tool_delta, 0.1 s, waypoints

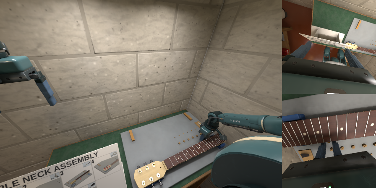R 432 610 392, -1 100 0, -90 -1 -45, 21. L -315 162 198, 0 100 0, 93 0 37, 110. Base. Head -22 32. Camera 650, 0 53 85, 100 0 0

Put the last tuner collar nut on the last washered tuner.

R500500505500500499500 L500500500 B500500500
